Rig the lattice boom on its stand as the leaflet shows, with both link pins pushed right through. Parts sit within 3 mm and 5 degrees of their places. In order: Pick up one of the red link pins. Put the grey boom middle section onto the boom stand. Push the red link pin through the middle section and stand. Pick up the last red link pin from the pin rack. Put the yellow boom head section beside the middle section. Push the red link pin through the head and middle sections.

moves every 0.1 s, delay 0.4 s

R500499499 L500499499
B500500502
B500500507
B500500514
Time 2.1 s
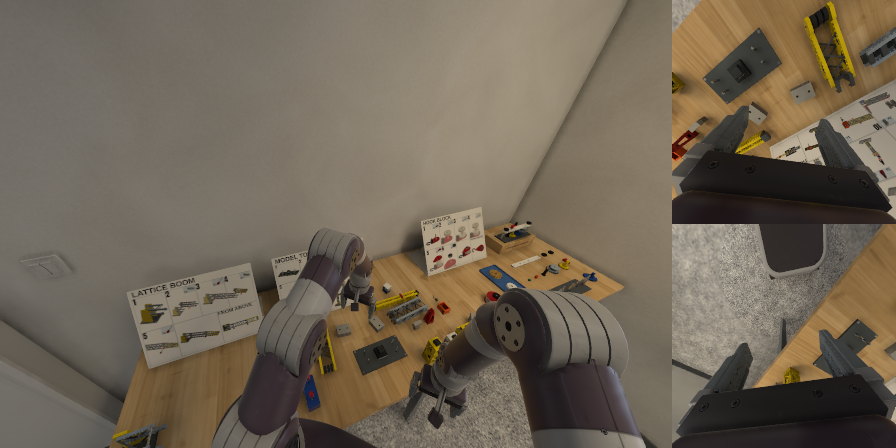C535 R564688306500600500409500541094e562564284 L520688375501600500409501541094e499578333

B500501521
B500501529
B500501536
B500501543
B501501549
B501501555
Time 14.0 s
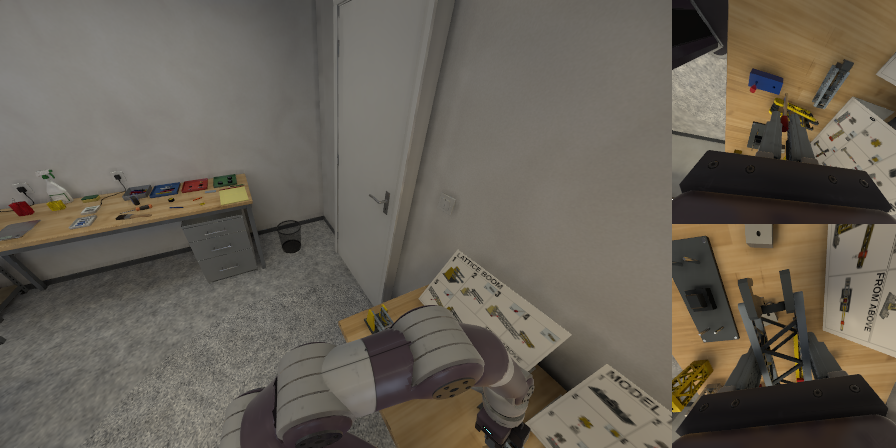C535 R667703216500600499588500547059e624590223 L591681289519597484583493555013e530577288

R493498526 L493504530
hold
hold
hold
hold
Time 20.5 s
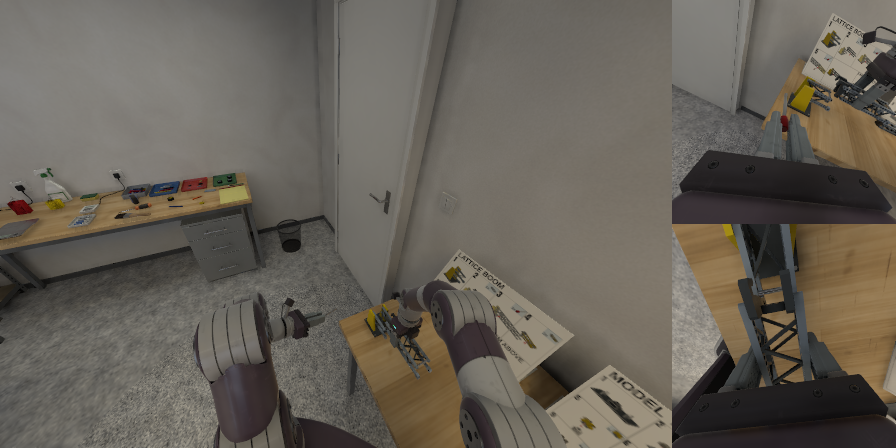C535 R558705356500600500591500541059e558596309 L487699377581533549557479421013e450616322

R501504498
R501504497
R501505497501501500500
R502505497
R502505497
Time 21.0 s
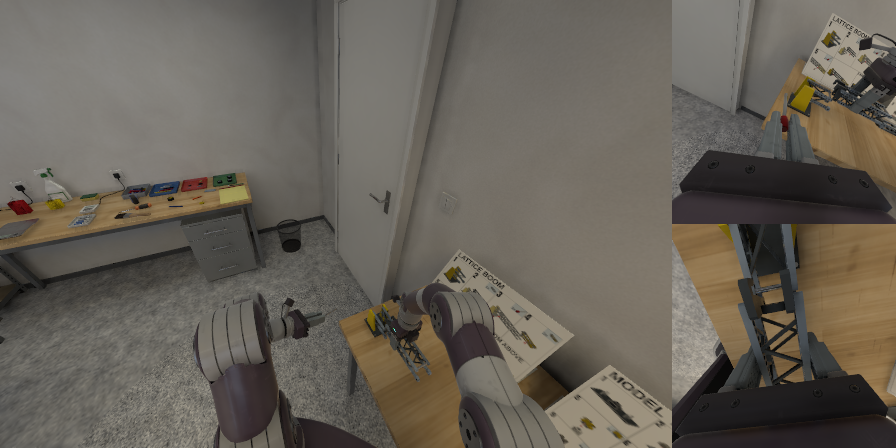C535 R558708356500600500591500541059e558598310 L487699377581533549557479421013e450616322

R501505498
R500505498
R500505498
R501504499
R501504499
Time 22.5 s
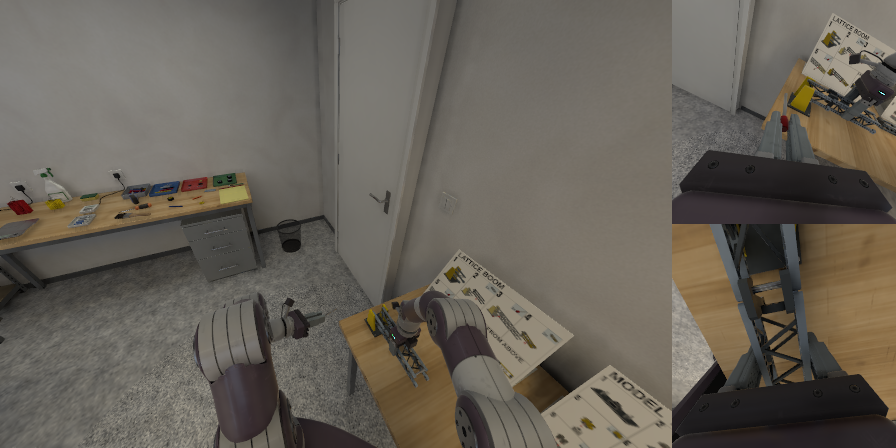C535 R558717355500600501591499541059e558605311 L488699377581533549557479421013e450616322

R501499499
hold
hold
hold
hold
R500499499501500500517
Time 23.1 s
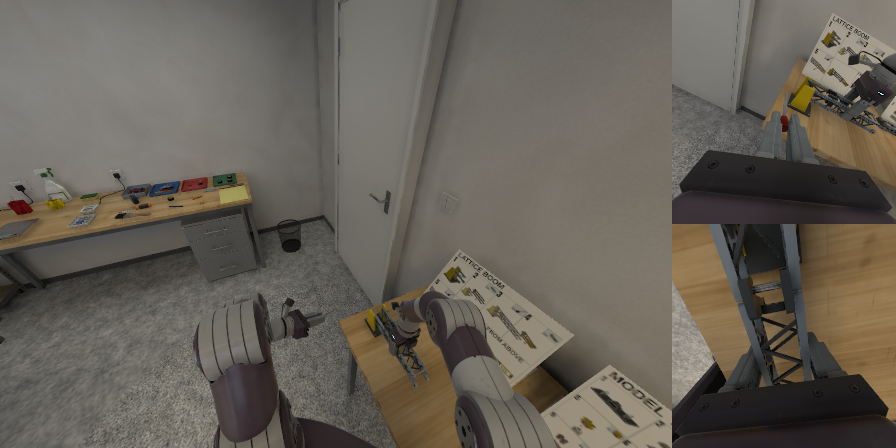C535 R558718355500600501591500541059e558605312 L488699377581533549557479421013e450616322

hold
hold
hold
R501495499
R501485498
R500474498
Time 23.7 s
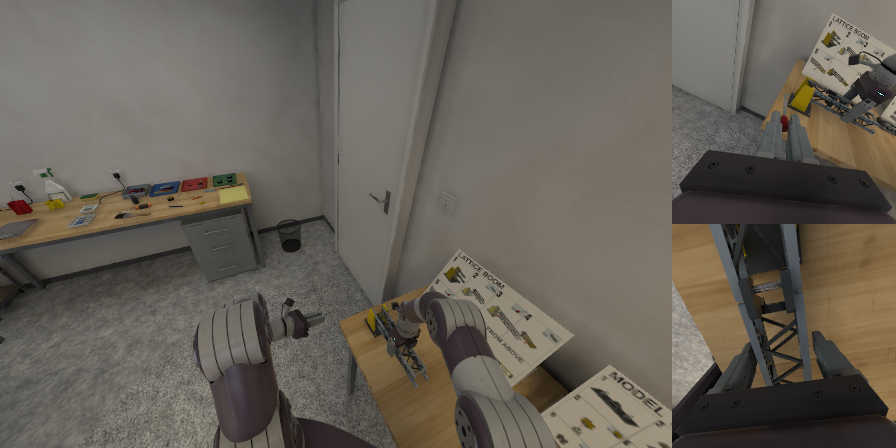C535 R558718355500600501591499541076e558605312 L487699377581533549557479421013e450616322

R500463498499500501500
R500457499
R501455499
R501460499
R501468499
R501478499
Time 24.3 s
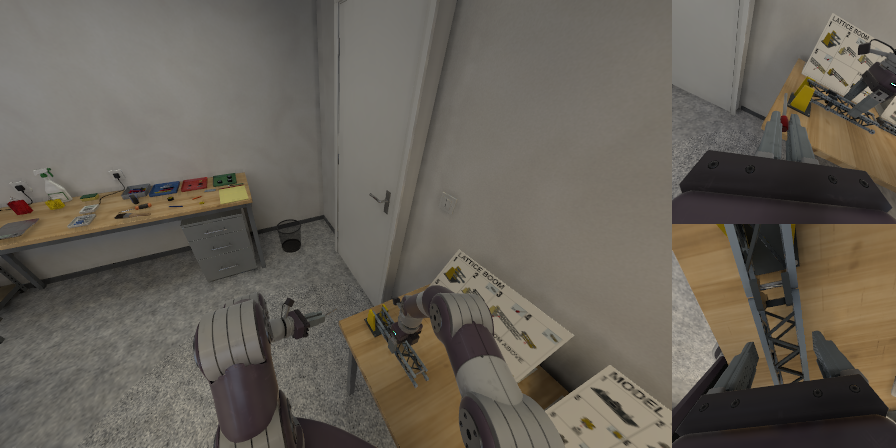C535 R558706355500600501591500541076e558593308 L488699377581533549557479421013e450616322

R501489499
hold
hold
R500499498 B498498501
B491491503
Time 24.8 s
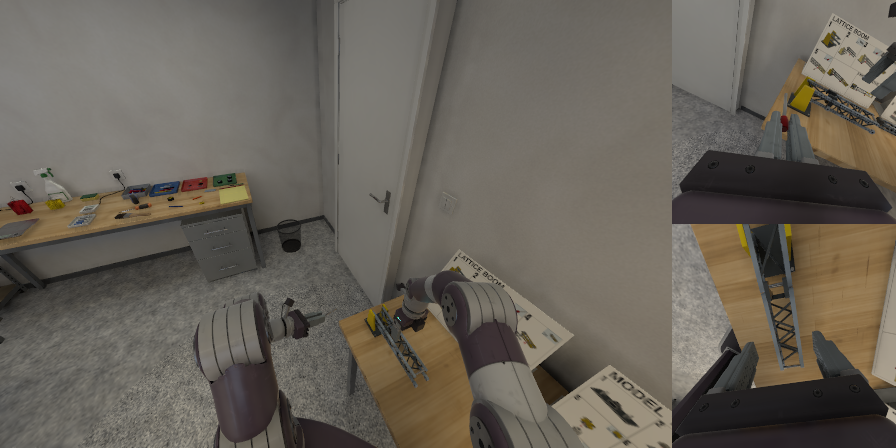C535 R558690355499600501591500541076e558584304 L488699377581533549557479421013e450616322

B481480506
R502498496501500500500 B470470509
B463463511
B460459512
R500499499 L500499499 B461460512
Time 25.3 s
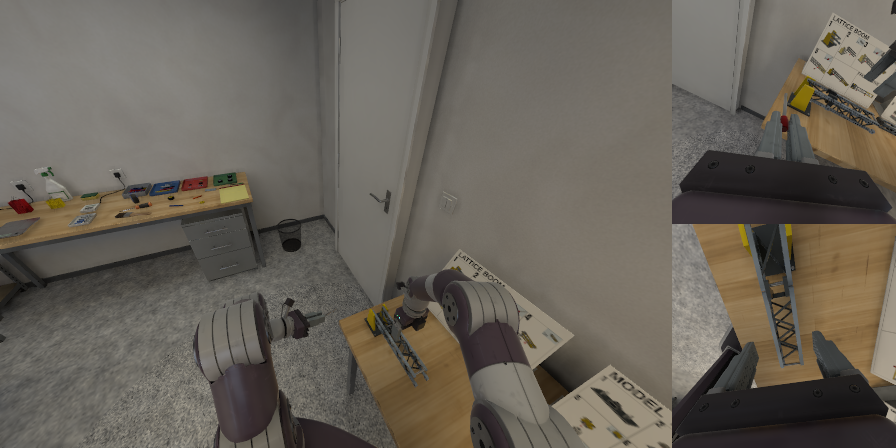C536 R559690354500600500591500541076e560583300 L488699375581533549557478421013e451616318

B467466510
B476475507
B486486504
hold
hold
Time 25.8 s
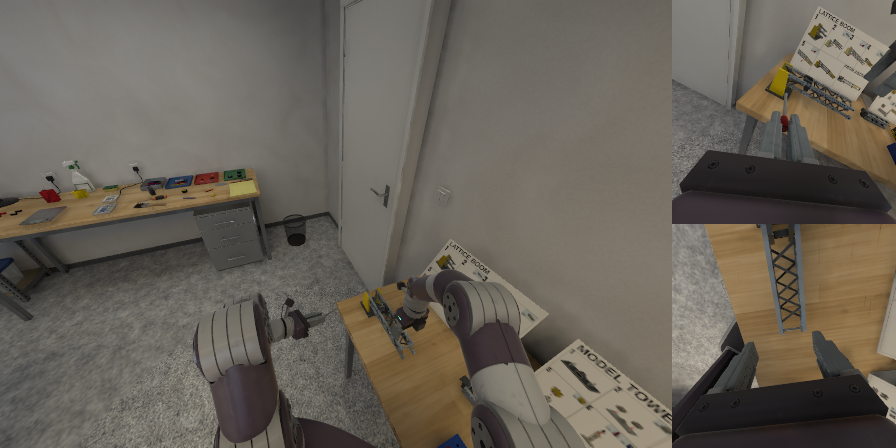C535 R558689356500600501591500541076e558584304 L487698377581533549557479421013e450616321

hold
hold
hold
hold
hold
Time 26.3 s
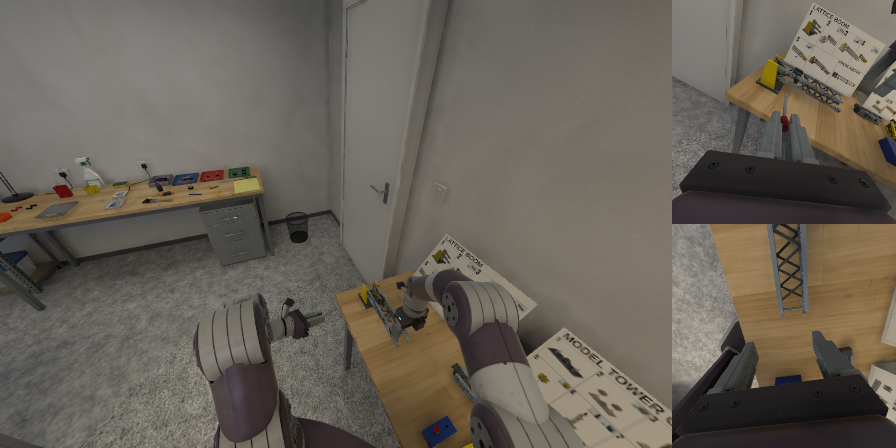C535 R559690355500600501591500541076e558584304 L488699377581533549557479421013e450616322

hold
L513506504500504500500
L527512509500508500500
L539518514500511501500
L542520516501512501500
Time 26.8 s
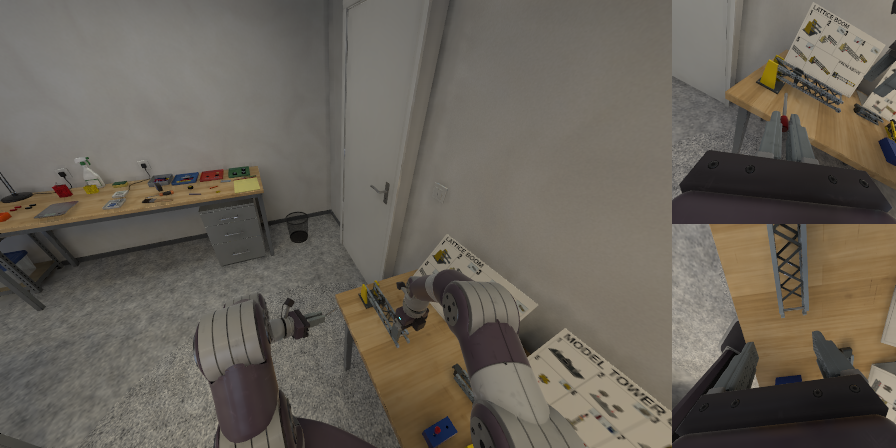C535 R558689355500600501591500541076e558584305 L487699377581533549557479421013e450616322

L541520515501511501500
L536518513500509500500
L530516510500506500500
L524514508500504500500
L519512506
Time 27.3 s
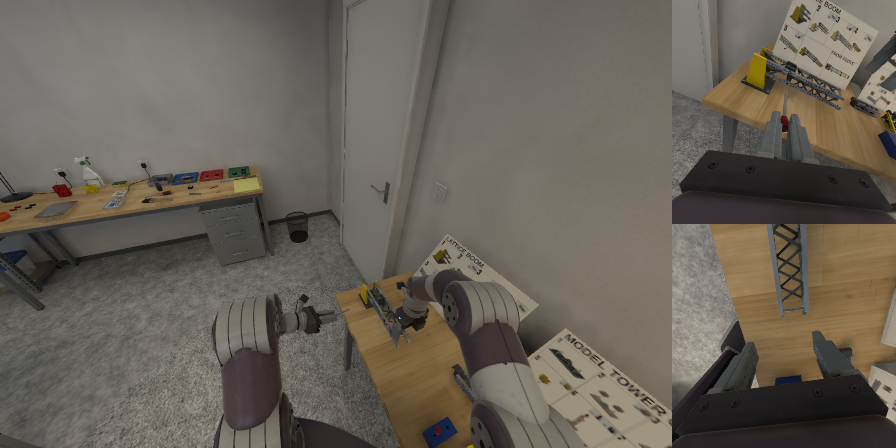C535 R558689355500600501591500541076e558584304 L504707383588533535543479412013e459628331

L515510504
L511507503
L508505502
L505503501
L503501500
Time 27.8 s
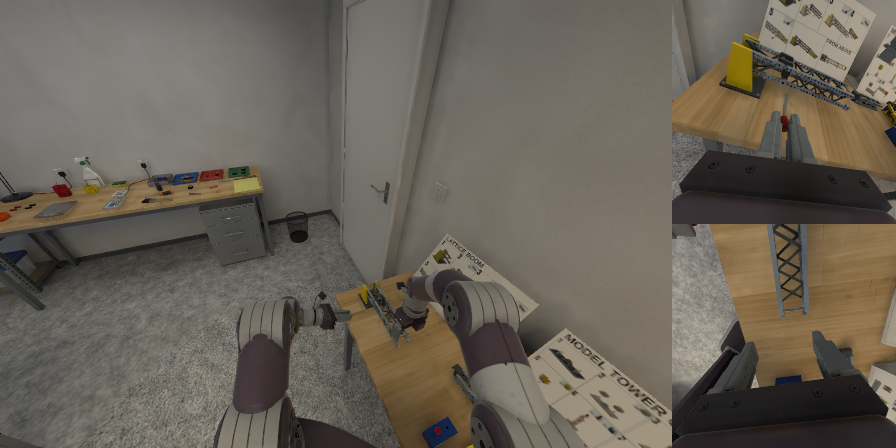C535 R558689355500600501591500541076e558583304 L517715388591533526534479409013e466639334

hold
hold
hold
L502499499
L503498501
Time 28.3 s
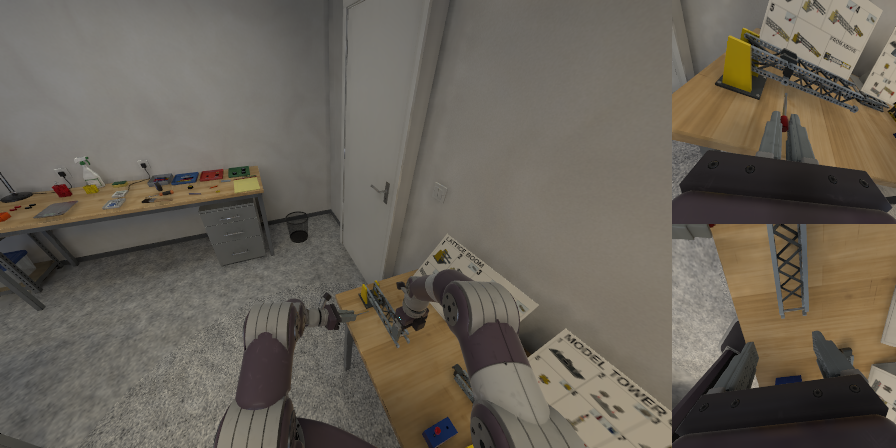C535 R558689355500600501591500541076e558583304 L520718389590533527535479409013e468641335

L505498502
L506498502
L506498502
L505497502
L504497502
L505498502
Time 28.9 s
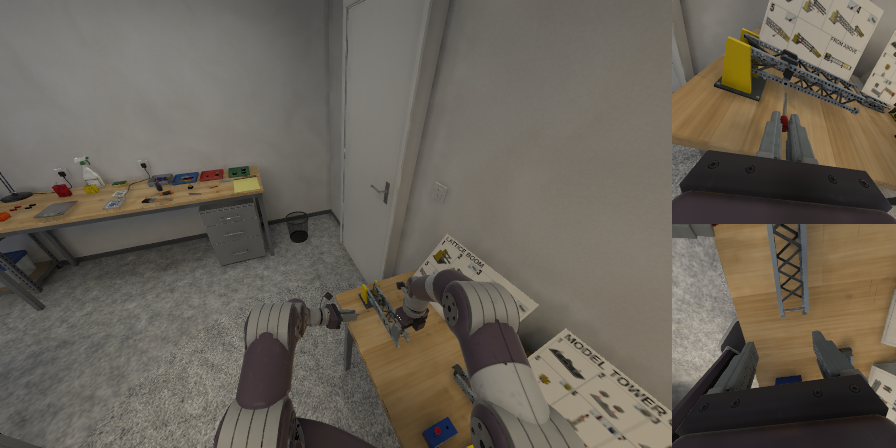C535 R558689355500600501591500541076e558584304 L522718390590533527535479409013e469642335

L505499502
L506499502
L506498501
L506498501
L505498501
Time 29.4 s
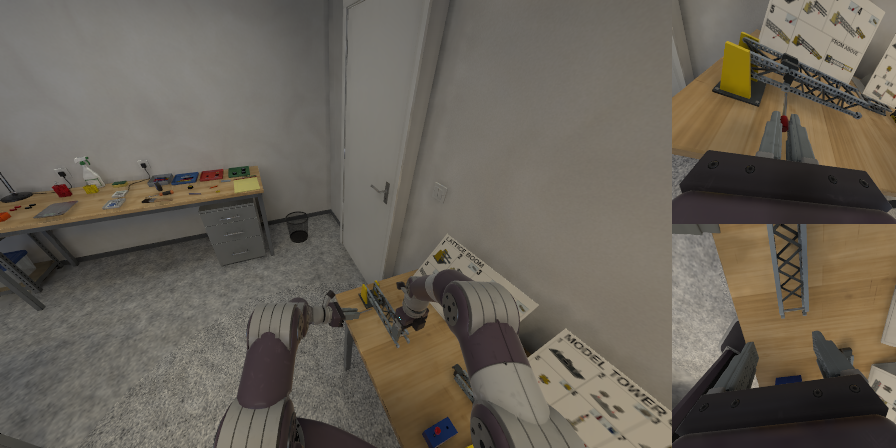C535 R558689355500600501591500541076e558583304 L524717392590533527535479409013e470642336

L505498501501500500500
L506498501
L506499501
L506499501
L506499501
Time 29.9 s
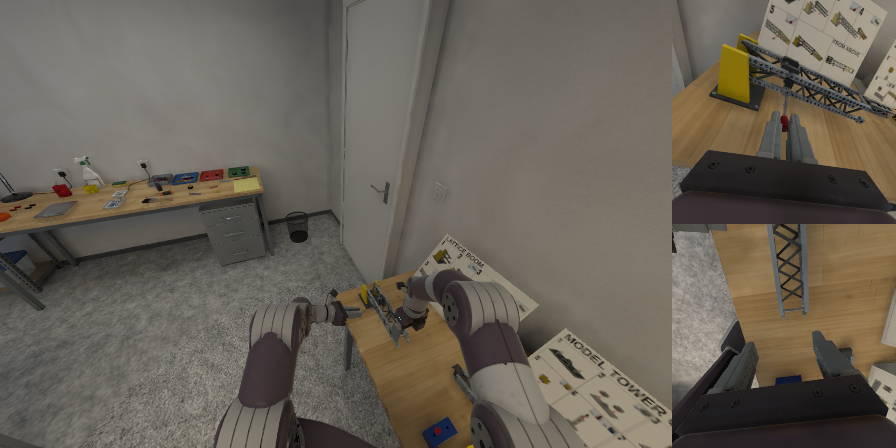C535 R558689355500600501591500541076e558583304 L527717393590533527535479409013e472642336

L506499501
L506499501
L506498501
L506498501
L506498501
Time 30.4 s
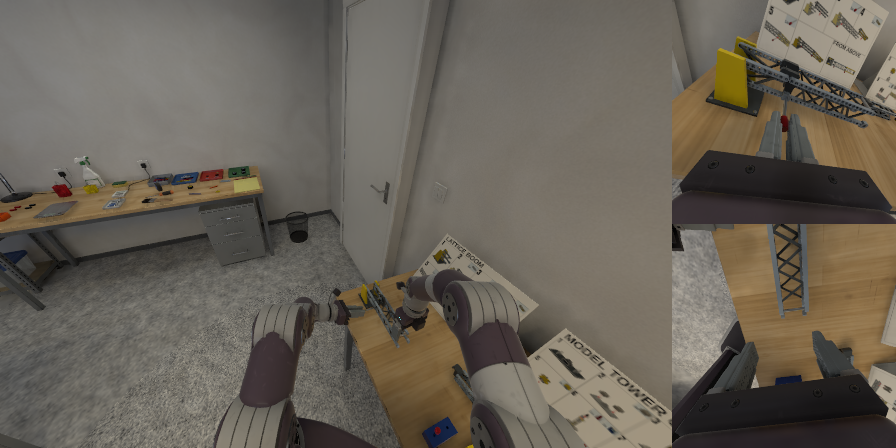C535 R558689355500600501591500541076e558583304 L530717394591533527535479409013e474643336

L506499501
L505499501
L505499501
L506499501
L506499501
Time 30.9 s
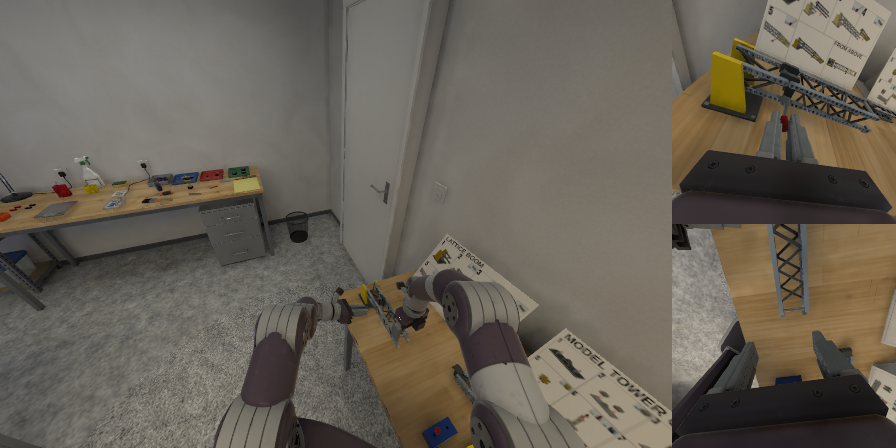C535 R558689355500600501591500541076e558583304 L533717396590533527535479409013e475644336

L506499501
L506499501
L506499501
L505499501
L506499501
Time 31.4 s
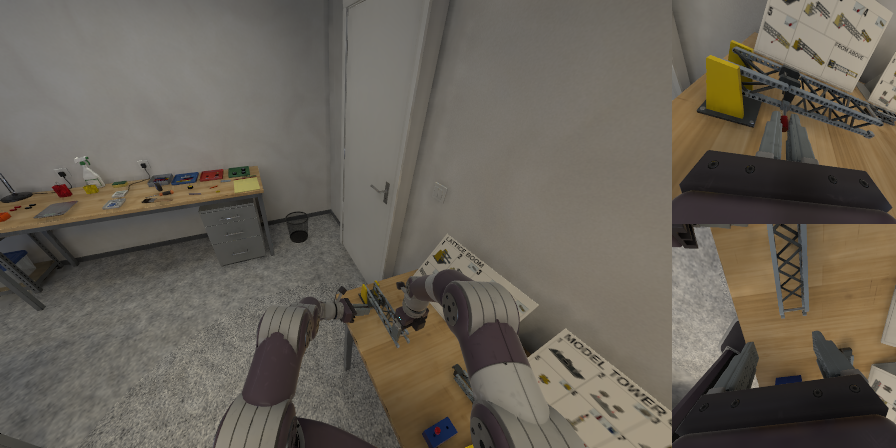C535 R558689355500600501591500541076e558584304 L536717397591533527535479409013e477645337

L506499502
L507499502
L507499502
L507499502
L504499501
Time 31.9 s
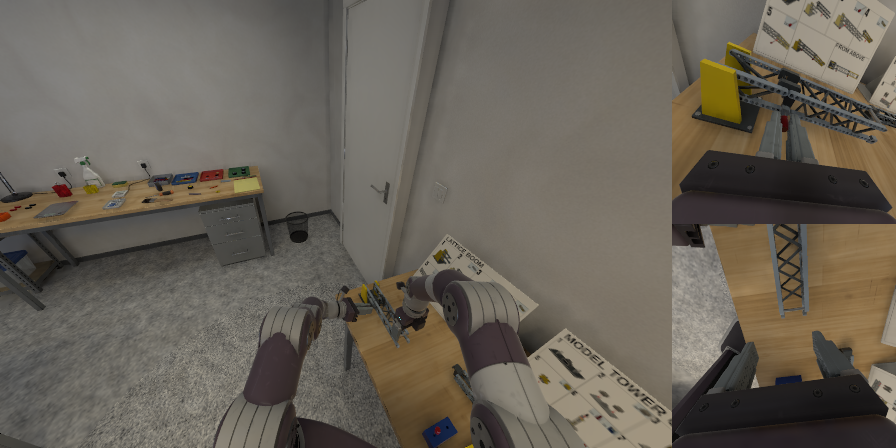C535 R558689355500600501591500541076e558584304 L539717398591533527535479408013e479646337

hold
hold
L501499499
hold
L501499499500500500500
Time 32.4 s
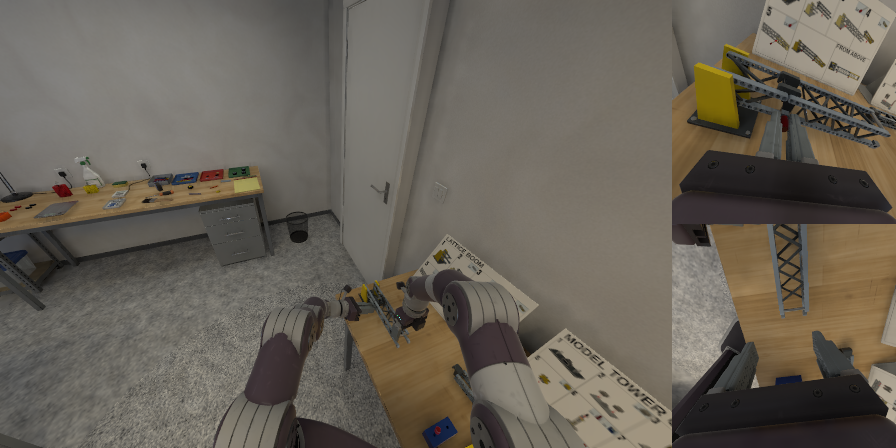C535 R559689355500600501591500541076e558584305 L541717399591533527534479408013e480646338

hold
hold
L500499499
hold
hold
hold
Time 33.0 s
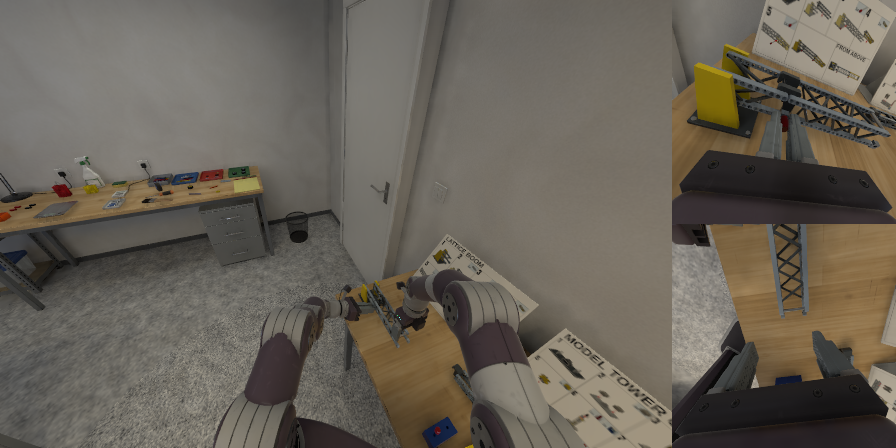C535 R558689355500600501591500541076e558584304 L540717398591533527534479409013e480646337

R506500496500492500500 L501499499500500500523
R513501494500483500500
R519502492500475500500
R523503490500470500500
R525504488500467499500 L500498498
R525503487500466499500 L498498498
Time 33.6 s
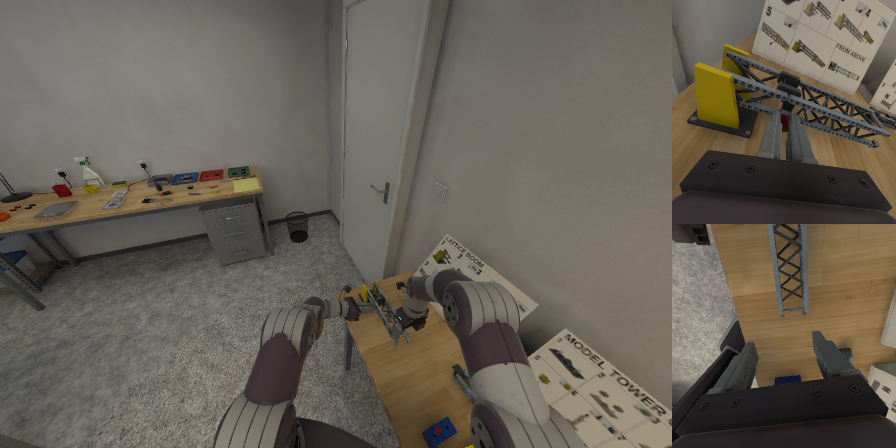C535 R560690354500600501588500547076e560583304 L540717398591533526534479408030e480646337

R524503487500466500500 L487496495
R524503487500466500500 L476491492500499501500
R524503486500466499500 L473472497501498500500
R523503485500466499500 L480454507502496500500
R522503485500465500500 L500450525504490499500
